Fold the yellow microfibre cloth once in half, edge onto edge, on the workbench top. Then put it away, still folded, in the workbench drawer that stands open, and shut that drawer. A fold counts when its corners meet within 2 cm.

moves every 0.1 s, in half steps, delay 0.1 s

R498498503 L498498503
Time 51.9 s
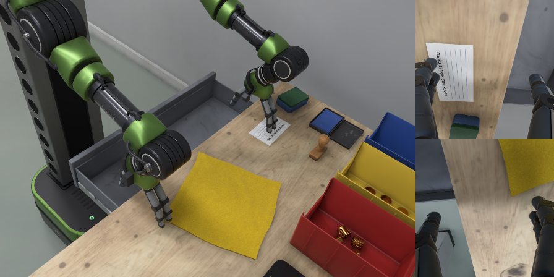C546 R481691381500600500575500433126t500425646i512574647m488574647e433605423 L554692463500600500425500567126t500575645i512426647m488426647e507605505

R498498503500502500500 L498498503500502500500
R498498503500504500500t500501500i500499500m500499500 L497498500500504500500t500499500i500501500m500501500
R499496502500508500500t500503501i500498501m500498501 L497496500500508500500
R500496500500512500500t500507503i500495502m500495502 L497496498500512500500
R503496500498520499500t500502501i500498501m500498501 L497494498498520499500t500497501i500502501m500502501
R504494501498526499500t500506502i500495501m500495501 L495494494498526499500t500493503i500505502m500505502
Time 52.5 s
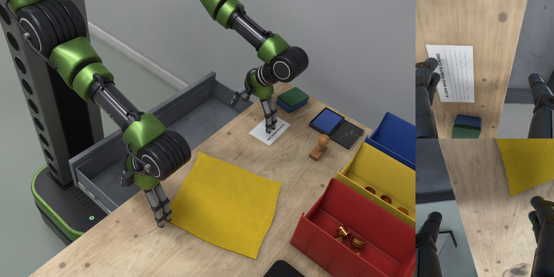C546 R481691381499600500572501431126t500428647i512572647m488572647e433605423 L554692463500600500428499569126t500574646i512427647m488427647e507605505

R506492499500532500500t500498499i500501499m500501499 L493492492500532500500t500496501i500503501m500503501
R507490498500538500500t500509502i500494502m500494502 L491490489500538500500t500489503i500509502m500509502
R510488497500544500500t500499497i500500498m500500498 L491488486500544500500t500501499i500499499m500499499
R511486498500546500500t500505501i500495501m500495501 L492486484500546500500t500490502i500508502m500508502
R514482498501546498500t500513502i500489502m500489502 L491482481500546500500t500503497i500499498m500499498
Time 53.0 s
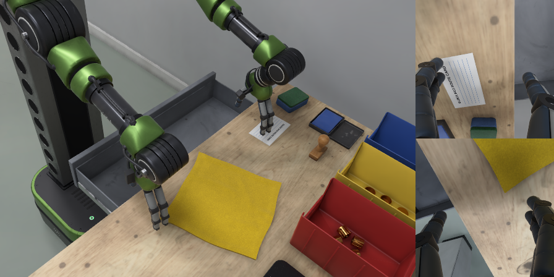C546 R483690380499600500551500414116t500434647i512566648m488566648e433603420 L553690460500600500449500586116t500566648i512433648m488433648e504605503

R515480496501546498500t500499499i500501499m500501499 L493480480500546500500t500501497i500501498m500501498
R515480496501546498500t500505500i500497500m500497500 L491478479501546498500t500503497i500499498m500499498
R514478495500548500500t500493496i500504497m500504497 L491478479501548498500t500498500i500501500m500501500
R515476496500548500500t500498498i500500498m500500498 L489476477501548498500t500486503i500510502m500510502
R515474496498548499500t500499498i500500498m500500498 L489476477500546500500t500497500i500503500m500503500
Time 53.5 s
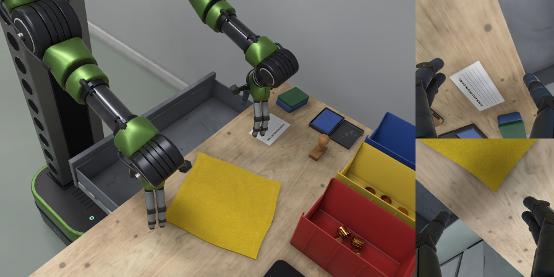C546 R486687379499600500522500402107t500439647i512563648m488563648e432603419 L552687456500600500478500598114t500566646i512435647m488435647e501606501

R517474497498546499500t500502499i500497499m500497499 L488474476500546500500t500498499i500502499m500502499
R518474496500546500500t500509501i500494501m500494501 L489472475498546499500t500502499i500498499m500498499
R521472495501546498500t500519502i500486502m500486502 L489472475498548499500t500489501i500508501m500508501
R521472495501546498500t500505501i500496501m500496501 L490472473500546500500t500498500i500501500m500501500
R521472495498546499500t500509500i500492500m500492500 L487472473500546500500t500489501i500509501m500509501
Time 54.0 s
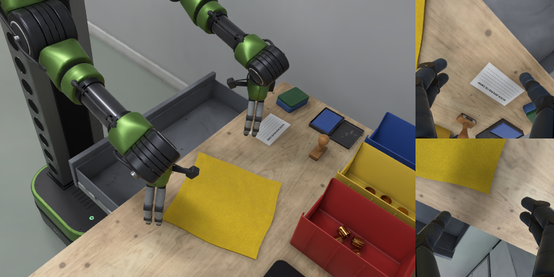C546 R491681377500600500484500401090t500448647i512555648m488555648e429606420 L550681449500600500516500599097t500556647i512442648m488442648e495609500

R522472494498546499500t500494498i500504498m500504498 L488472472500546500500t500502499i500500499m500500499
R522470494500546500500t500498499i500502499m500502499 L490472473500546500500t500501499i500502499m500502499
R524470495501548498500i500502499m500502499 L491472471500548500500t500501499
R522472494500548500500t500502500i500498500m500498500 L491474471498548499500t500489499i500507500m500507500
R522472497498548499500t500507500i500494500m500494500 L490476470498548499500t500498500i500502500m500502500
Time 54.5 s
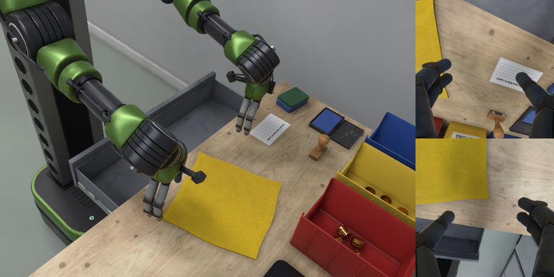C546 R496675375500600500452500412091t500446646i512555647m488555647e428608422 L548675443499600500548500588092t500554646i512445647m488445647e491610499

R521474495498546499500t500501500i500499500m500499500 L488476472498546499500t500489500i500510500m500510500
R522476497498546499500t500508499i500492500m500492500 L488476472500546500500t500502500i500500499m500500499
R524476495500546500500t500499500i500500499m500500499 L488478469500546500500t500499500
R526476492500546500500t500505500i500496500m500496500 L488480469500546500500i500501500m500501500
R526478492500546497500t500499500i500499500m500499500 L488480469498546499500t500497499i500503500m500503500
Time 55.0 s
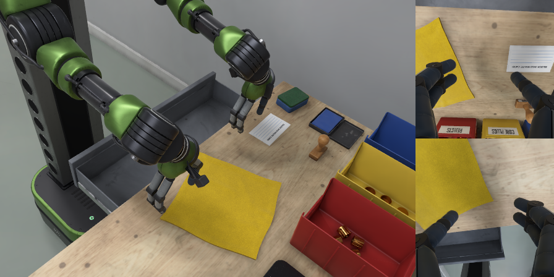C546 R501671374499600500425500434080t500452646i512549646m488549646e427609424 L546671436500600500575500566081t500548646i512450646m488450646e488611498

R527482490498546499500 L488482469498546499500t500492499i500507500m500507500
R525486493498546499500t500501499i500498500m500498500 L489484467498548499500t500499500i500502500m500502500
R525486493498548499500t500508499i500494500m500494500 L489488467500548500500t500492500i500508500m500508500
R525490493498548499500t500502500i500498500m500498500 L489490467500548500500t500501500i500502500m500502500
R525492493500546500500t500511500i500491500m500491500 L490492466498546499500t500499500i500501500m500501500
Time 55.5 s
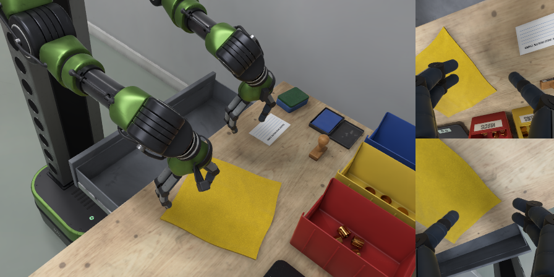C546 R507667371500600500407500463072t500456645i512545647m488545647e428610425 L544668429500600500593500537068t500542646i512456647m488456647e486612498

R526494492500546500500t500500501i500497500m500497500 L489494465498546499500i500501500m500501500
R526496492498546499500t500506500i500496500m500496500 L489496465498546499500t500499500
R526496492498546499500t500499500 L489498465500546500500t500497500i500502500m500502500
R528498493498546499500t500501500 L489498465500546500500t500490499i500507500m500507500
R528496493498546499500t500502500i500498500m500498500 L488496466498546499500t500498500i500502500m500502500
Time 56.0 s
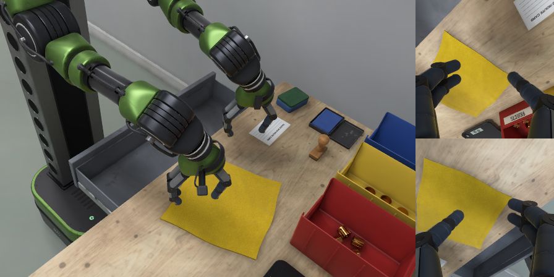C546 R513667369500600500400500496063t500461646i512541647m488541647e430609426 L542667421500600500600500504066t500541646i512458646m488458646e484611497

R528498493498546499500t500506499i500495500m500495500 L488496466498546499500t500490498i500509499m500509499
R525498493498544499500t500502500i500498500m500498500 L488496469498544499500t500501500i500502500m500502500
R522498494500540500500t500508499i500494500m500494500 L490498473499538502500i500501500m500501500
R518498496500532500500t500499500i500498500m500498500 L492498477499532502500t500503501i500500501m500500501
R515496496500526500500 L493498482498526499500
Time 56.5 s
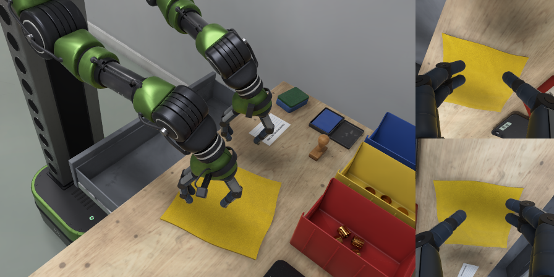C546 R518667367500600500404500528053t500466645i512536647m488536647e434607427 L540667414500600500596500472055t500536645i512464646m488464646e484611496

R511498498498518499500 L494498488498520499500m500501500
R507498500498514499500 L493498492498514499500
R502498501 L495496496
hold
hold
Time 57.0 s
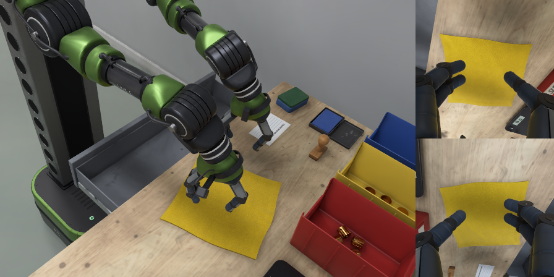C546 R520667366501600500408501539055t500464645i512535647m488535647e435606427 L539667411500600500592500461055t500537645i512464647m488465647e484611496

R499498502
hold
L500498503
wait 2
R496496505 L499498504
L498496506
R496496505
hold
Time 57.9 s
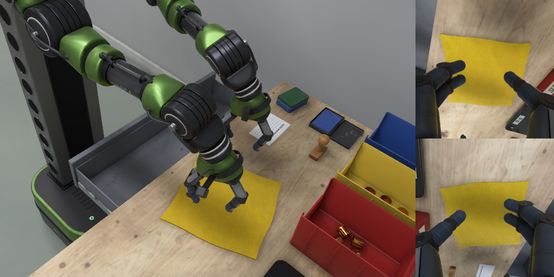C546 R520667366501600500408501539055t500464645i512535647m488535647e435606427 L539667411500600500592499461055t500537645i512464647m488465647e484611496

hold
hold
R498502503 L499502502
R498514503e505508496 L499514502e505510494
R498530503e506524495 L499532502e505526494
R499550502e506538495 L499550502e504540495
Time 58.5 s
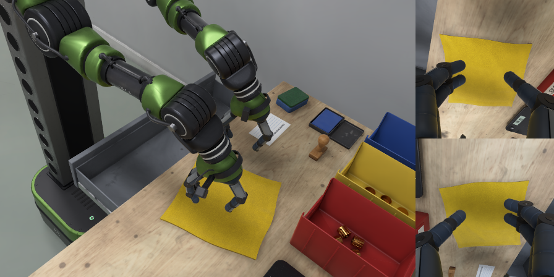C546 R520668366501600500408501539055t500464645i512535647m488535647e435606427 L539668411500600500592499461055t500537645i512464647m488465647e484611496

R499556502e508542496 L500558503e504546495
R499554502e506544495 L500556503e504546495
R500550503e505544496 L499552504e504546495
R499546504e505544496 L498546503e504546495
R498548503e505544496 L498546503e504546495
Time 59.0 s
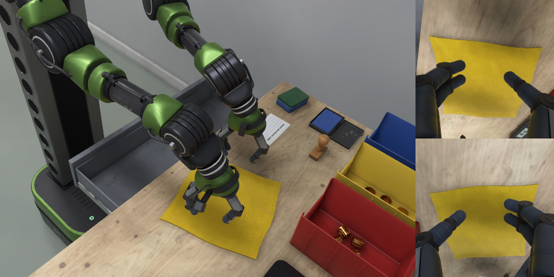C546 R520681366501600500408501539055t500464645i512535647m488535647e435618427 L539681411500600500592500461055t500537645i512464647m488465647e484623496

R498548503e505544496 L498548503e504546495
R498544503e505544496 L499544502e504546495
R499530502e505542496 L499532502e504542495
Re505526496
hold
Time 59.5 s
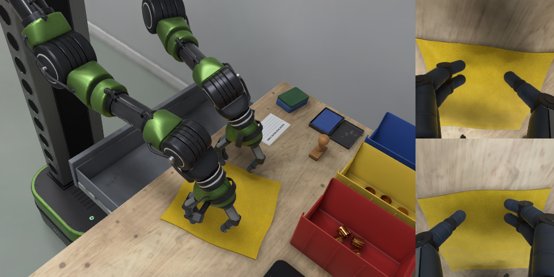C546 R520689366501600500408501539055t500464645i512535647m488535647e435628427 L539689411500600500592499461055t500537645i512464647m488465647e484633496

hold
hold
hold
hold
R500504503 L500502503
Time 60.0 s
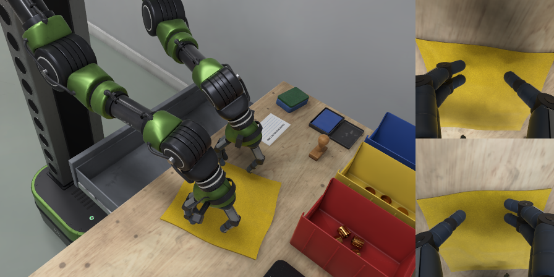C546 R520689366501600500408501539055t500464645i512535647m488535647e435628427 L539689411500600500592499461055t500537645i512464647m488465647e484633496

R500508503 L500508503
R502516507499500502500 L502516504
R505522506 L502524504502500501500
R507526508 L505526504
R507528508 L505526504
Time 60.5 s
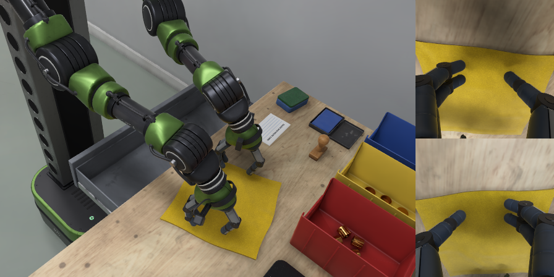C546 R521693367500600500408500539055t500464645i512535647m488535647e436627427 L540693411500600500592500461055t500537645i512464647m488465647e484633496

R507524508 L503522502
R505518506500500500500 L500516503
L502508501
hold
hold
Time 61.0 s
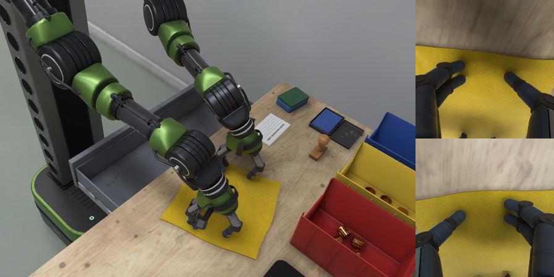C546 R522697368500600500408500539055t500464645i512535647m488535647e438626427 L541696411500600500592500461055t500537645i512464647m488465647e485632495

L498498503
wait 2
R498500503 L499500502
R498502503 L499504502
R498504503 L499506502
R498506503 L499506502
R499506502 L499506502
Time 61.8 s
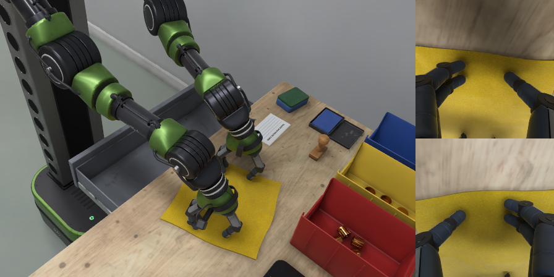C546 R522697368500600500408500539055t500464645i512535647m488535647e438626427 L540697411500600501592500461055t500537645i512464647m488465647e485632495

R498506503 L499506502
R499506502 L498506503
R498506503 L498508503
Rt500499501
Lm500499500
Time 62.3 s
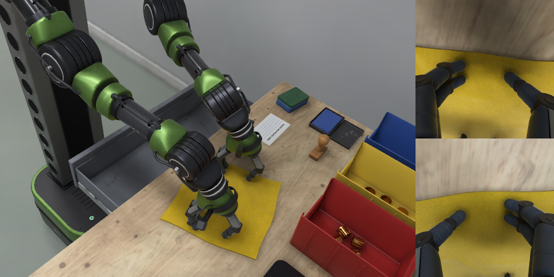C546 R522698368500600500408500539055t500464645i512536647m488536646e438625426 L540698411500600500592500461055t500537645i512465647m488465646e485632495

hold
Li500499499
hold
Rt500498500 Li500499500m500499501
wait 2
Rt500503500i500498500m500498500 Lt500496500i500502500m500502500
Rt500510498i500493499m500493499 Lt500488498i500509499m500509499
Rt500517496i500487498m500487498 Lt500480495i500515497m500515497
Rt500518496i500486498m500486498 Lt500481495i500516497m500516497
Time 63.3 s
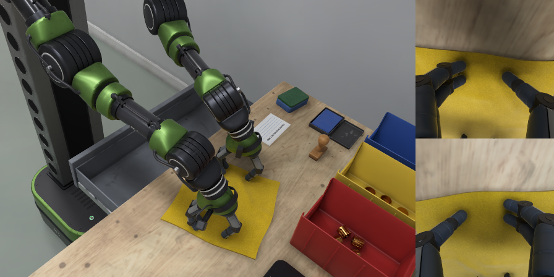C546 R522698368500600500408500539043t500471644i512531646m488531646e438625426 L540698411500600500592500461040t500527644i512470645m488470645e485632495

Rt500516496i500486498m500486498 Lt500487497i500512498m500513498
R499504502t500507499i500492499m500492499 Lt500496500i500506500m500507500
Rt500501501i500496500m500496500 L500502503t500501502i500502501m500502501
Rt500498502i500499501m500499501 L500504503t500503503i500500502m500500502
R496504502t500497503i500501502m500501502 Lt500503503i500499502m500499502
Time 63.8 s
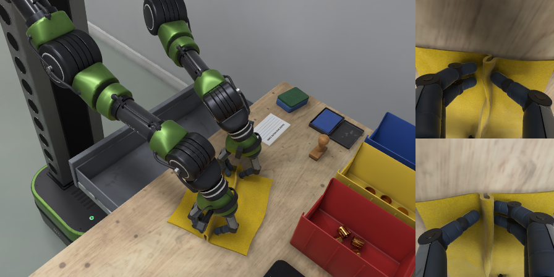C546 R523698368500600500408500539018t500484642i512519644m488519644e439625426 L540698411500600500592500461019t500517642i512481644m488481644e485632495

Rt500497503 Lt500503502
Rt500497502
R498508503
Rt500497501i500502501m500502501 Lt500503501i500499501m500498501
Rt500493501i500505501m500505501 Lt500506501i500496501m500495501
R498506503t500489501i500508501m500508501 Lt500510501i500492501m500492501
Rt500489501i500509501m500509501 Lt500510501i500491501m500491501
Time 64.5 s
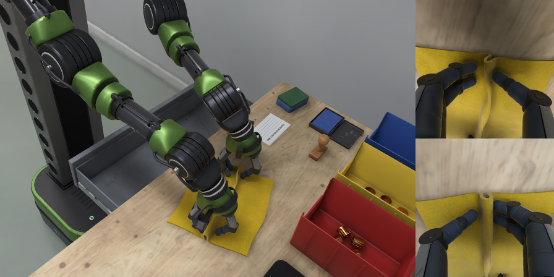C546 R523698368500600499408500539022t500481644i512520645m488520645e439625426 L541698411500600500592500461023t500521644i512480645m488481645e485632494

Rt500490501i500510501m500510501 L498506503t500509501i500490501m500490501
Rt500492501i500508501m500508501 Lt500508501i500491501m500491501
Rt500493501i500507501m500507501 Lm500492502
Ri500506501m500506501 Li500494502m500493502
Rt500502500i500499500m500499500 Lt500498500i500501501m500500501
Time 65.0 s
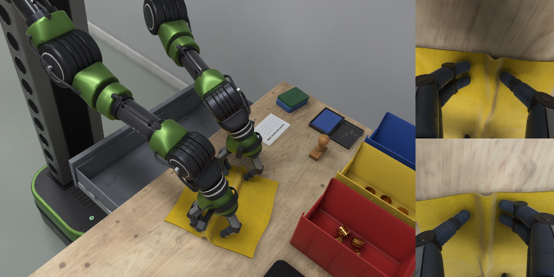C546 R523698368500600499408500539042t500470645i512528646m488528646e439625426 L541698411500600500592500461041t500530645i512471646m488472646e485632494

Rt500513498i500491499m500491499 L498506503t500487497i500509498m500509498
Rt500523493i500482496m500482496 Lt500477493i500517496m500517496
R496506502t500527490i500478494m500479494 Lt500475491i500520494m500519494
Rt500521491i500481494m500481494 Lt500481492i500517495m500517495
R499502502t500509498i500490498m500490498 Lt500492499i500509499m500509499
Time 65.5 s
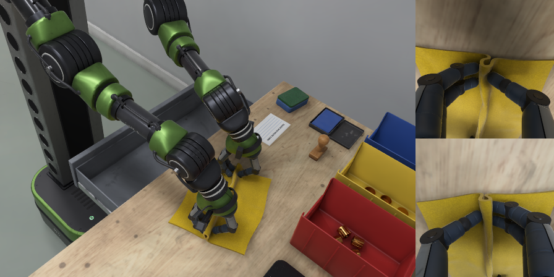C546 R522699368500600500408500539001t500493638i512511642m488511641e438625426 L540699411500600501592500461002t500507638i512488642m488489641e485632494

R498502503t500500503i500498502m500497502 L498500503t500501503i500502502m500502502
Rt500496504i500501502m500501502 L498502503t500504504i500499502m500499502
Rt500496503i500501502m500501502 Lt500504504i500499502m500499502
R498506503t500496503i500502502 L499506504t500505504i500498502m500498502
Rt500496502i500503502m500503502 Lt500504503i500497502m500497502
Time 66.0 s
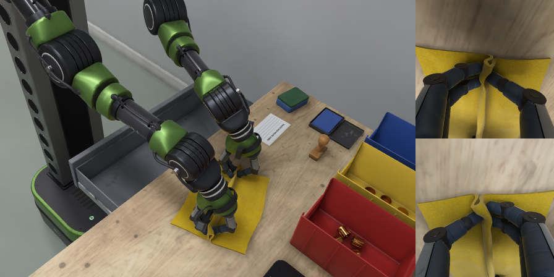C546 R523699368500600499408500539004t500490642i512510644m488511644e439625426 L540699411500600500592500461004t500511642i512489644m488489644e485632494

R498508503t500496502 L499508504i500498502
Rt500496502i500504502m500504502 Lt500503502i500497502
R496508502t500493502i500507502m500506502 Lt500506502i500494502m500494502
R496506502t500490502i500510502m500509502 L499506504t500510502i500491502m500491502
Rt500490502i500511502m500510502 Lt500511502i500490502m500490502
Rt500490502i500510502m500510502 Lt500511502i500490502m500490502
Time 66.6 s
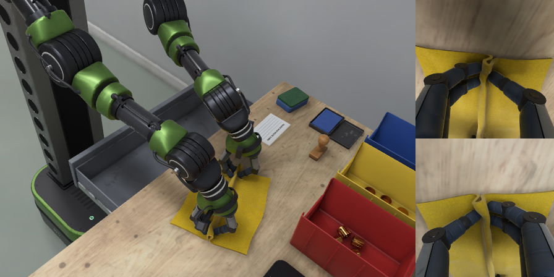C546 R523698367500600499408500539011t500485643i512513645m488513645e439625426 L541698411500600500592500461010t500514644i512487645m488487645e485632494

Rt500492502i500509502m500509502 L498508503t500509502i500491502m500491502
Rt500493502i500508502m500508502 Li500491502m500492502
R495508504t500494502i500507502m500508502 L498508503t500506501m500493502
Rt500501500i500500501m500500501 L498506503t500499499i500500501m500500501
R496508505t500511496i500492498m500492498 Lt500491497i500507498m500506498
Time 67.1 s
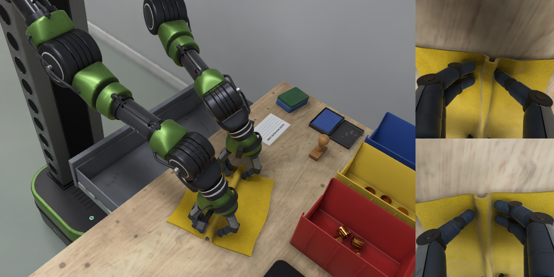C546 R523698367500600499408500539028t500477645i512522646m488522646e439625426 L541698411500600500592500461027t500523645i512479646m488479646e485632494

Rt500520492i500484495m500484495 Lt500483494i500513496m500512496
Rt500522491i500482494m500482494 Lt500478491i500517494m500516494
R498504503t500521490i500482493m500482493 Lt500477489i500519493m500518493
Rt500512495i500489497m500488497 Lt500486494i500513496m500513496
R498502503t500508498i500493499m500492499 L499502504t500492498i500509498m500508499
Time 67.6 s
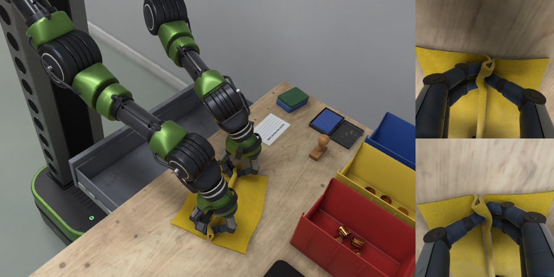C546 R523699368500600500408500539000t500493639i512509642m488510642e438625426 L540699411500600500592500461000t500507639i512490643m488490642e485632495

Rt500504500i500496500m500495500 Lt500496500i500506499m500505500
R498504503t500502500i500498500m500497500 L499506504t500498500i500504499m500503500
R498506503t500500501i500499500m500498500 Lt500500501i500502500m500501500
Rt500499502i500501501m500500501 Lt500502502i500501501m500499501
Rt500497502i500502501m500501501 Lt500503502i500499501m500498501
Lt500503502
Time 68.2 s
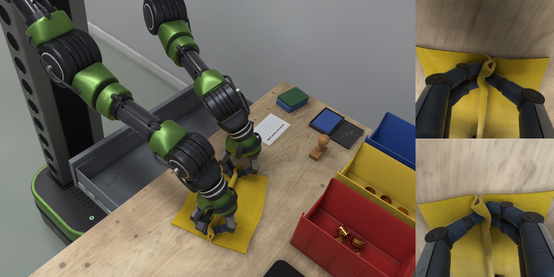C546 R523698368500600500408500539003t500490643i512510644m488510645e439625426 L540699411500600500592500461002t500510642i512490645m488490644e485632494

Rt500496502i500503502m500503502 Li500499501m500498502
Rt500497502 L499506504t500499500i500502500m500500501
Rt500503499i500499500m500498500 Lt500493498i500506499m500504499
Rt500509497i500494498m500494498 Lt500491497i500508498m500506498
Li500507498
R496506502t500514493i500490496m500489496 Lt500486493i500512495m500511496
Rt500517490i500487494m500486494 L500506503t500484492i500513494m500512495
Rt500524485i500481491m500480491 Lt500477486i500520490m500519491
Rt500525484i500480490m500479490 Lt500475484i500521489m500520490
hold
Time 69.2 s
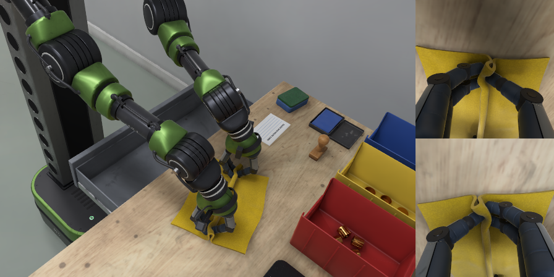C546 R522699368500600500408500539000t500492642i512508644m488508644e439625426 L540699411500600500592500461000t500508642i512492644m488493644e485632494

Li500521489
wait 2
R498504503 L499504504499502502500
R498500503 L499500504
R498496503 L499496504
R498490503 L499490504
R499480502 L499482504
R499472502 L499474504
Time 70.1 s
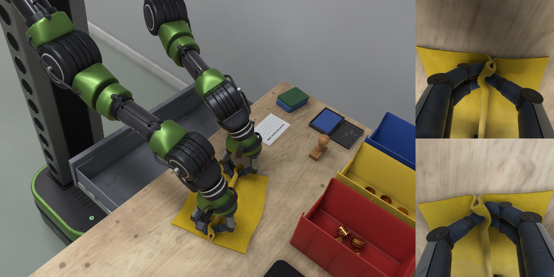C546 R522698368499600500408500539000t500492642i512508644m488508644e438626427 L540698411499600500592501460000t500508642i512492644m488493644e485632495

R500466500 L500466503
R502462501 L502464504
R503462500 L503462502
R504462498 L504464501
R504462498 L506464499
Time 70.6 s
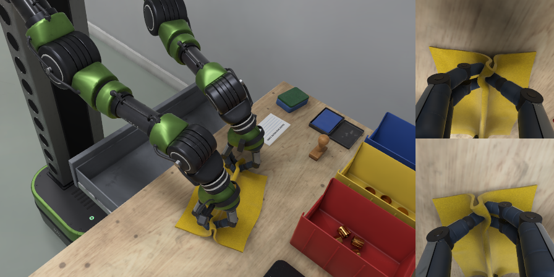C546 R523691367500600500408500539000t500492642i512508644m488508644e438626427 L541691411499600500592501460000t500508642i512492644m488493644e485633496

R507462498 L506464499
R507462498 L507462498
R508462499 L508462499
R507462498 L510462497
R508462499 L511462498
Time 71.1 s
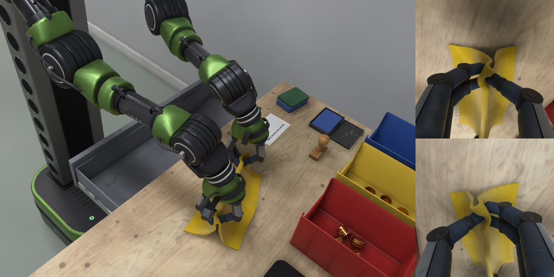C546 R525684367500600500408500539000t500492642i512508644m488508644e439625426 L542685410499600500592501460000t500508642i512492644m488493644e486631495

R510462497 L513462499
R511462498 L514462501
R512464497 L514464501
R512466497 L513466499
R510472497 L510472500
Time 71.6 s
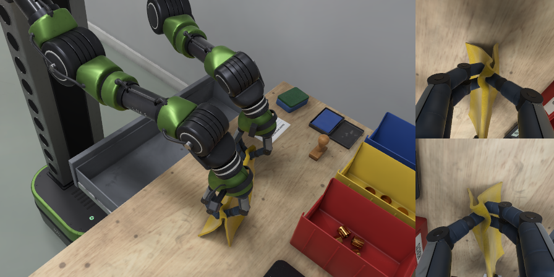C546 R527677366500600500408500539000t500492642i512508644m488508644e441622425 L545677410499600500592501460000t500508642i512492644m488493644e488629493

R507476498m500480490 L507476500
R503484500 L506482499
R502490501 L503486500
R499494502 L502492501
hold
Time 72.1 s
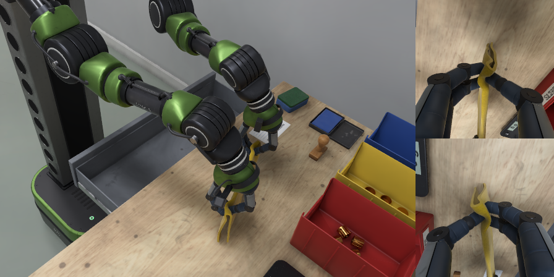C546 R529672365500600500408500539000t500492642i512508644m488507644e443620424 L547672409499600500592501460000t500508642i512492644m488493644e489627491

hold
hold
hold
hold
hold
